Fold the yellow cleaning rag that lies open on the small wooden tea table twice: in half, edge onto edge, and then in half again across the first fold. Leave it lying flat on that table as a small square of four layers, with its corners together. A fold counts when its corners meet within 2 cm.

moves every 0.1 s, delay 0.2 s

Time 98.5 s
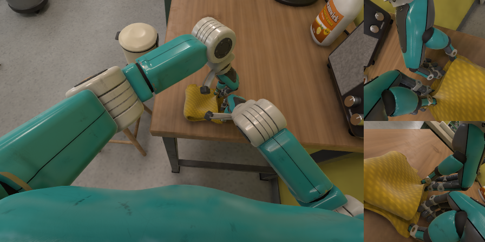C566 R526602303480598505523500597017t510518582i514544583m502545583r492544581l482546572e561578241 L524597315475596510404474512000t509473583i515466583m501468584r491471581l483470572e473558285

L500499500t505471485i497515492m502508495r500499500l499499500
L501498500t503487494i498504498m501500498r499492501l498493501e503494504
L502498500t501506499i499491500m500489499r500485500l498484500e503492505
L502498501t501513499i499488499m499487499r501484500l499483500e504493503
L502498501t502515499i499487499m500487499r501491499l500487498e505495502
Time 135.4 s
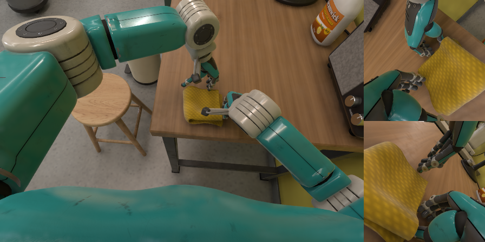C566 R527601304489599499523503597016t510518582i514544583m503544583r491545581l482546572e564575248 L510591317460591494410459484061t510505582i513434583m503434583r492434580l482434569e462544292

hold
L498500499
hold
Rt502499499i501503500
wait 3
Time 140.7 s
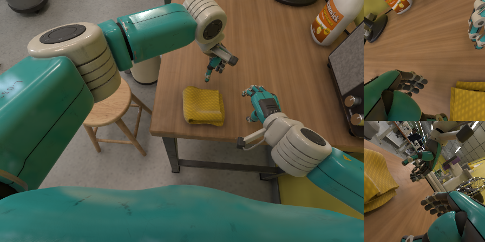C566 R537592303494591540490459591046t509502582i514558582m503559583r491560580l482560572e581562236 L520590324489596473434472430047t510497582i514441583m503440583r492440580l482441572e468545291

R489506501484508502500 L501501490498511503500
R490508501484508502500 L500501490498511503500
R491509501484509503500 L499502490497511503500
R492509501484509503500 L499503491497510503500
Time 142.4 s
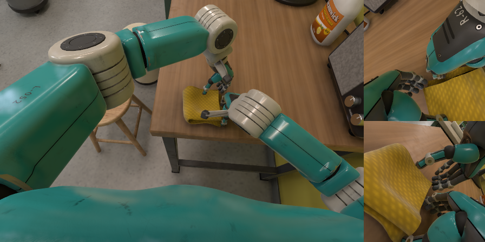C566 R526601303490599497515505599046t509502582i514558583m503559583r491560580l482560572e567572250 L520595316467591476417459462047t510497582i514441583m503440583r492440580l482441572e472547290

Ri500502500 L492499499
L493499499
L494499499
Ri500503499 L496499499
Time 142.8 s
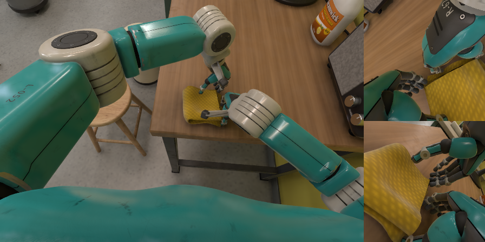C566 R526601303490599497515505599046t509502582i514558583m503559583r491560580l482560572e567572250 L518594316465591480417459462047t510497582i514441583m503440583r492440580l482441572e469547291

hold
hold
hold
L503499499
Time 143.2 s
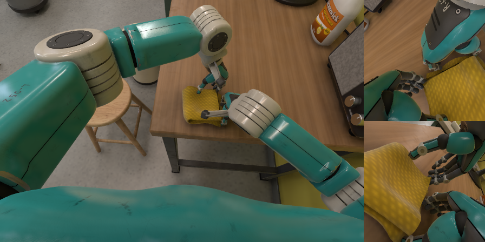C566 R526602303490599497515505599046t509502582i514558582m503559583r491560580l482560572e567572250 L517594316465591479417459462047t510497582i514441583m503440583r492440580l482441572e468547291

L508499501
Ri501503500 L509499505
L507499509
L501501511
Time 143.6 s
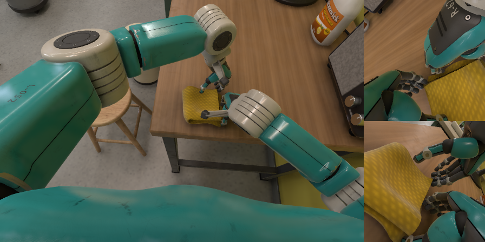C566 R526602303490599497515505599046t509502582i514559582m503559583r491560580l482560572e567572250 L519594316465591479417459462047t510497582i514441583m503440583r492440580l482441572e470547291

L495504510
Ri500503501 L489506506
L486506501
L489503499
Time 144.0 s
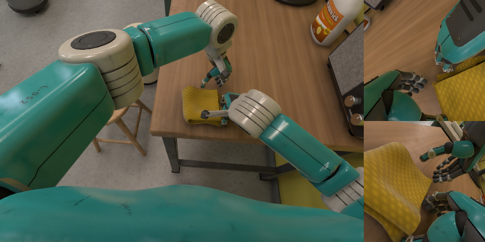C566 R526602303490599497515505599047t509502582i514559582m503559583r491560580l482560572e566572250 L519596321465591479417459462047t510497582i514441583m503440583r492440580l482441572e476546290

hold
Rt501502500i500504500r500496500l500498501
Rt501511500i500498500m500497500r500495500l500496501
Rt501519498i500494499m500495499
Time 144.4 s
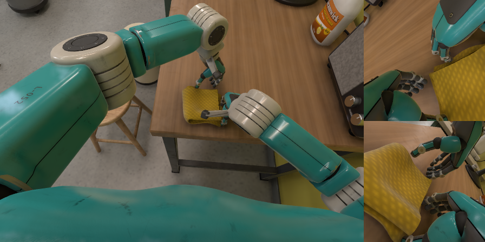C566 R526601303490599497515505599047t509502582i514559583m503559583r491560580l482560572e567572250 L516597322465591479417459462047t510497582i514441583m503440583r492440580l482441572e473547290

Rt501520497i500491499m500494499r500497500l500497500
Rt501511498i500491499m500493499r500494500l500494499
Ri500492499m500493500r500492500l500492499
Rt500498501r500492500l500492500
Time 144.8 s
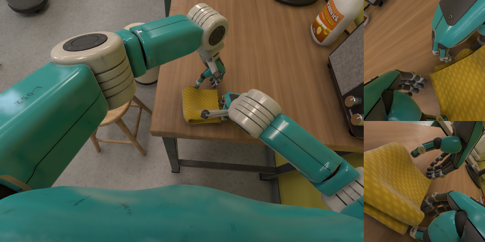C566 R526602303490599497515505599021t511522580i514553583m503552582r491553580l482554572e566572250 L516597321465591479417459462047t510497582i514441583m503440583r492440580l482441572e473547290

Rt499497501i500497500m500496500r500494500l500494500
Rt499497501r500496500
Rt500497501r500497500l500497500
hold
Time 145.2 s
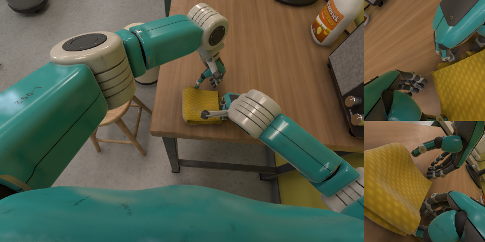C566 R526602303490599497515505599018t510520581i514549582m503547582r491545580l482546572e567572250 L516597321465591479417459462047t510497582i514441583m503440583r492440580l482441572e473547290

L498500497501500500500
Rt500498500r500499500 L496501494503501501500
L494502491504502502500e489499502
L494501491
L496500491
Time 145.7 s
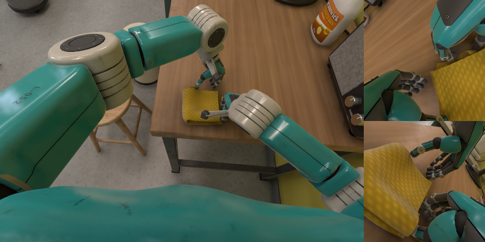C566 R526602303490599496515505599020t510518582i514549582m503546582r491542580l482544572e567572250 L516597320464591482417460461047t510497582i514441583m503440583r492440580l482441572e470547290

L497500492501500500500
L498501493
L499502495
L499502497
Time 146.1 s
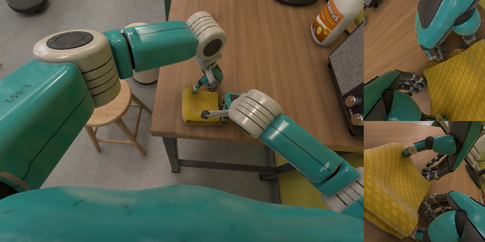C566 R526602303490599496515505599021t510517582i514549582m503546582r491542580l482544572e567572250 L514598317463591484417460461047t510497582i514441583m503440583r492440580l482441572e467547291

L499502498
L499502498
Rm500500501
hold
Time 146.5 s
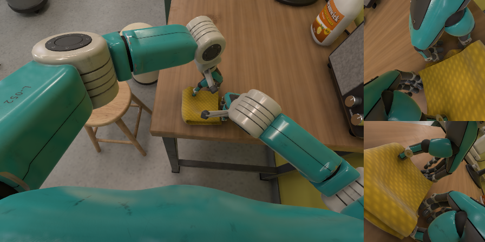C566 R526602303490599496515505599021t510517582i514549582m503546582r491542580l482544572e567572250 L514599317463591485417460461047t510497582i514441583m503440583r492440580l482441572e467548290

hold
Rt500499501i500500501 L500498501499498502500
Rt500495501i500503501m500504500r500505501l500505501 L500496503498496505500
Rt500489501i500508501m500510500r500513501l499512501 L501494503497494507500
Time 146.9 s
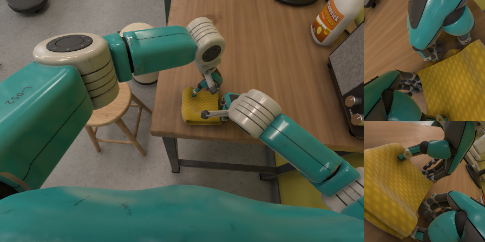C566 R526602303490599496515505599021t510517582i514549582m503546583r491542580l482544572e567572250 L514599317462591484417459461047t510497582i514441583m503440583r492440580l482441572e467548290

Rt500487500i500510500m500513500r500516500l499516499 L502494502497493508500
Ri500511500l500510498 L502495501497493507500
Ri500511499r500507499l501506498 L501497499498495506500
Ri500510499 L499498497499497503500
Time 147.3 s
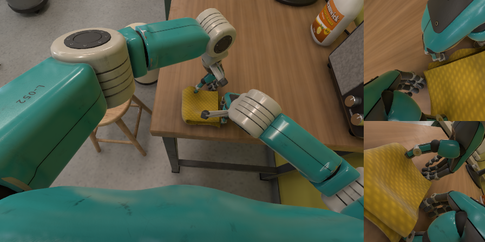C566 R526601303490599497515505599040t510506583i514553583m503557583r491556581l480557573e567572250 L515597318455586477426450456047t510497582i514441583m503440583r492440580l482441572e473546290

Ri500509499l501501500 L499499496
L498499496
Ri499505500l501500500 L498499494500500500500
Ri499503500m500501500 L498499493
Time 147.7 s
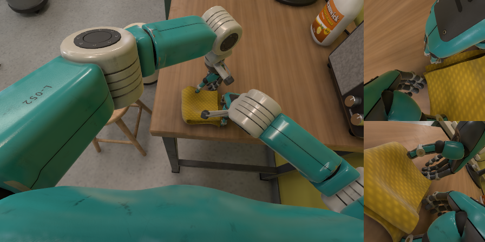C566 R526601303490599497515505599048t510502582i514562582m503559583r491560580l482561571e567572250 L515597318453584473430446454047t510497582i514441583m503440583r492440580l482441572e476546290

Ri499502500l500501500 L498500493
Ri500501500 L499502495
Ri499500500 L499503497
Rt500501500r500496500l500497501 L499503498
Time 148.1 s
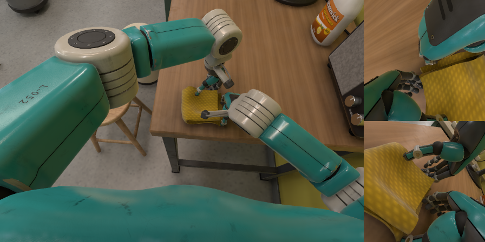C566 R526601303490599497515505599050t510502582i514563582m503560583r491560580l482561571e567572250 L515597316453584473430446454047t510497582i514440583m503440583r492440580l482441572e475546290

Rt500509500i500494501m500497500r500495500l500495501 L499502499
Rt501516499i500490501m500495500 L499501499
Rt501517498i500489500m500494499r500497500 Li501499500
Rt500510498i500489499m500495499r500495500l500496500
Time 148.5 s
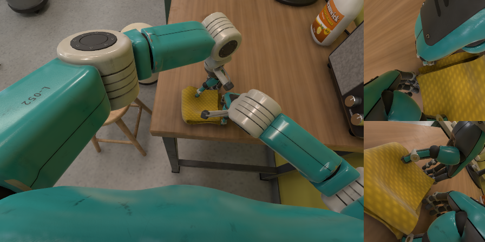C566 R526601303490599497515505599044t510507582i514562583m503559583r491556580l482557572e567572250 L515598316453584473430446454047t510497582i513441583m503440583r492440580l482441572e475547290

Rt500503499i500491499m500494499r500493500l500493500
Ri500494500m500495500r500492500l500492500 Li501498500
Rt500498501r500494500l500494500 Li501497500
Rt500497501m500498501r500496500l500496500
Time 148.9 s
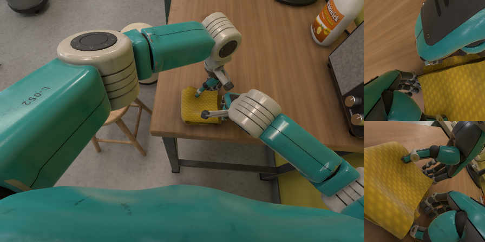C566 R526602303490599497515505599023t511519581i514552582m503551582r491550580l482551572e567572250 L515598316453584473430446454046t510497582i514442583m503440583r492440580l482441572e475547290

Rr500497500 L500500498
Rm500499500l500498500 L501500498i500497500
Rm500499500 L503500498i500496500
Rt500499500 L504500498
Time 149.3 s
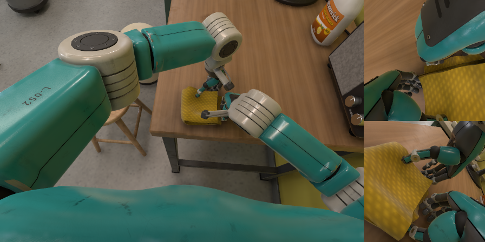C566 R526602303490599497515505599024t510516582i514551583m503549583r491545580l482546572e567572250 L516598315453584473430446454046t510497582i514442583m503440583r492440580l482441572e475547290

L504500498i501495500
L504500498i501494500
Rt500499500 L504500499
L504500498i501492499
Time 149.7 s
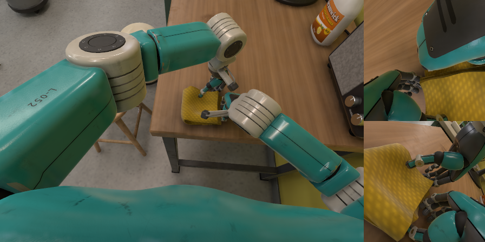C566 R526602303490599497515505599024t510515582i514551583m503548583r491544580l482545572e567572250 L518598315453584473430446454046t510497582i514443583m503440583r492440580l482441572e477547289

hold
Li501491499
Li501491499
hold
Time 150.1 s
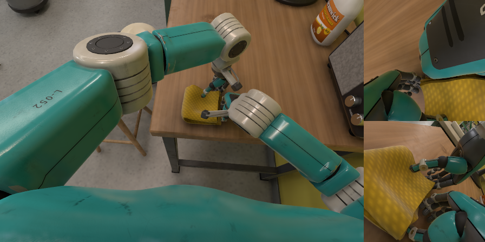C566 R526602303490599497515505599025t510515582i514551583m503548583r491544580l482545572e567572250 L519598315453584473430446454046t510497582i514443583m503440583r492440580l482440572e480546288

Li501490498
Rt500499500i500499500 L499500499
Rt500494501i500503501m500505501r500506501l499506501 L499498499i501490498
Rt500487501i500510501m500512501r500513501l499515499 L499496499
Rt500485500i500513500m500515500r501517501l500516498 L499496501i501492499
Rt500488499i500514499m500513499l500513497 L499497503500499500500
Ri500513499r500509499l501506498 L499498504502494498500i500498500
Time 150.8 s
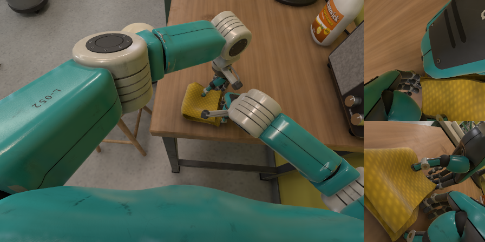C566 R526601303490599497515505599038t510506583i514553583m503555584r491553581l481555573e567572251 L519597316453584473430446454049t510497582i515436582m503440583r492440580l482440572e480546289

Ri500511498m500502499l501503499 L498498505503489497500i499500500
R499499500t500499500i500508498 L498496507504486496500i499502500
R500498499 L499494508505484496500i499505501
R502494499 L499493507505483495500i500506501
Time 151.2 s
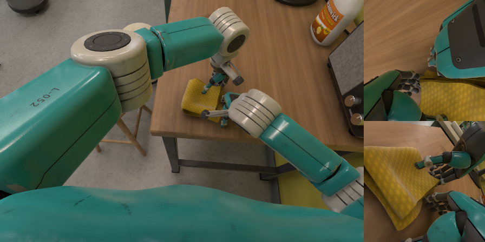C566 R526601303490599497515505599059t510497582i514567582m503565582r492564581l482565570e567572250 L519597318458586471433449445051t510497582i514434582m503440583r492440580l482440572e479546289

R504491498i500499500 L499493507505483495500
R508487497i500496501e509492503 L499493506505483495500
R512485496i500495501 L500493507505483495500
R514486495 L500494507505483495500
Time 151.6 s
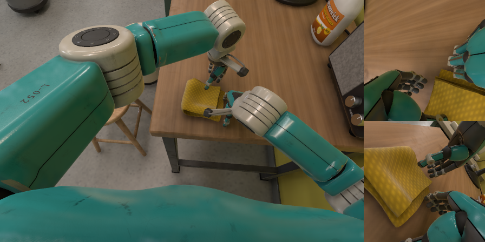C566 R528599303490599496515505599060t510497582i514569581m503564582r492565580l482565570e567572250 L520594322471590468446458427048t510497582i514440583m503440583r492440580l482440572e476545290

R515489494 L500495507505483495500
R515491494 L500496507505483496500e501496500
R514492494 L500497508505483496500
R511494495 L500499508505483495500
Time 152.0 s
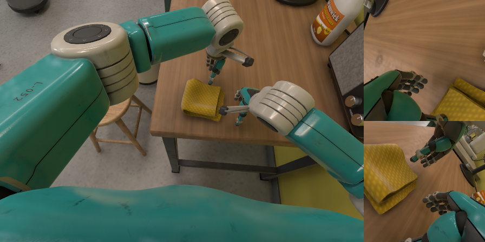C566 R534594301490599496515505599058t510497582i514565582m503564582r492565580l482565570e573567249 L521592325486594470463466413048t510497582i514440583m503440583r492440580l482440572e474545290

R507497496 L500500508505483495500
R503498497 L500501507505483495500
L501502507505484495500
L500503506505484496500
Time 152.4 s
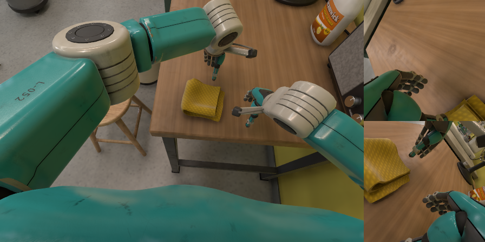C566 R538592300490599496515505599058t510497582i514565582m503564582r492565580l482565570e578564246 L522593330501597475487476404048t510497582i514440583m503440583r492440580l482440572e475544290

L500503504505486496500
L500503502504489497500
L500502501502492498500
L499501500501496499500
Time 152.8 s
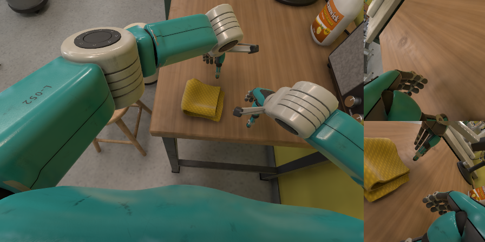C566 R539592299490599496515505599058t510497582i514565582m503564582r492565580l482565570e578564246 L523594333510598483505482402048t510497582i514440583m503440583r492440580l482440572e477546289

hold
hold
hold
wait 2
L498499497
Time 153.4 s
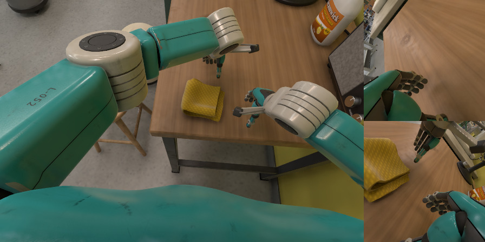C566 R538592300490599496515505599058t510497582i514565582m503564582r492565580l482565570e578564246 L523595333512598484509483402048t510497582i514440583m503440583r492440580l482440572e478546289

hold
hold
R501495499501499500500t500499500i500501500m500501500r500501500l500501499 L496488496501501500500t500502500i500499500m500499500r500498500l500498499
R502491498502498499500t500495500i500505500m500505501r500505500l499504498 L492477494501503500500t500510499i500490499m500490500r500492500l499491496
R503488498503498499500r500505500 L483469491501505500500r500492500e471485510
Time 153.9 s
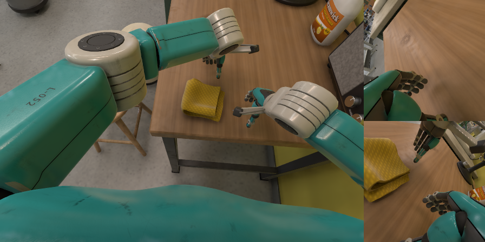C566 R538592300491599496515505599058t510497582i514565582m503564582r492565580l482565570e578564246 L523595333512598484509483402048t510497582i514440583m503440583r492440580l482440572e477546289

R504488498503498499500m500504500 L475465487502506500500r500494500
R507486498504497500500 L468467484502506501500t500503500i500499500r500496500
R509483497505496499500 L463472483502506501500
R511482497506496499500 L460477482502506501500
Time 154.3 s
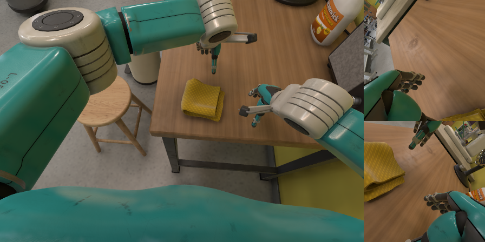C566 R540588299491600499512502599064t510492581i514570582m503569583r491570580l481568568e580561245 L517583330511598485503485401064t510506581i514430582m503431583r492432580l481432568e465541293

R512482497506496499500 L457482481502507500500
R513485497505496499500 L456486481502507500500
R514487497505497499500 L455488481502506501500
R514488497505497499500 L455491480502506501500e458490477
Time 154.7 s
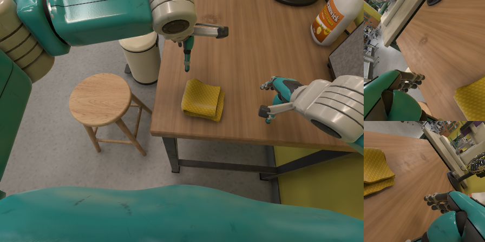C566 R545581299492599507507494600064t510492581i514570582m503570583r491570580l481569568e585554241 L501573323509599488494488401064t510508581i514431582m503430583r492430580l481431568e446537291

R514489497504497500500 L456492480502506501500e459492472
R512492497503497500500 L458494482501506501500e463494469
R510494498503498499500 L461496484501506501500
R509495498503498499500 L469497487501505500500
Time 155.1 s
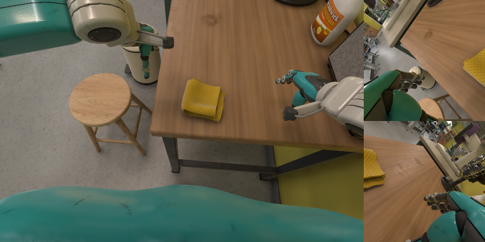C566 R551576298493599513502487599064t510492581i514570582m503570583r491570580l481569568e591543236 L483569316507599491485492401064t510508581i514431582m503430583r492430580l481431568e427534281

R508496498503498500500 L477498490501503500500
R505497498 L487499494
hold
hold
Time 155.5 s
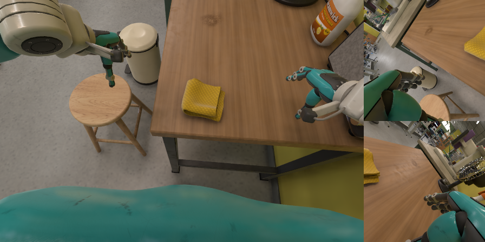C566 R555574298493598517498483599064t510492581i514570582m503570583r491570580l481569568e593532234 L470568311506599492478493403064t510508581i514431582m503430583r492430580l481431568e416532269

hold
hold
hold
R501500497 L501500500
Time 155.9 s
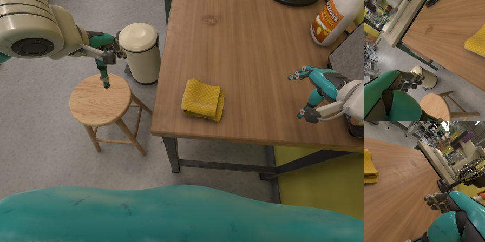C566 R555574298492598517498482598064t510492581i514570582m503570583r491570580l481569568e592531234 L468568310505599492478493403064t510508581i514431582m503430583r492430580l481431568e416532268

hold
hold
hold
hold
hold
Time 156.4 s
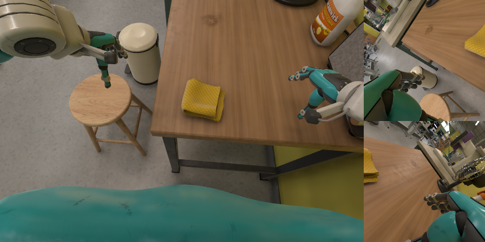C566 R555574298493598517498482598064t510492581i514570582m503570583r491570580l481569568e593530234 L469569311505599492478493403064t510508581i514431582m503430583r492430580l481431568e416532268

hold
hold
hold
hold
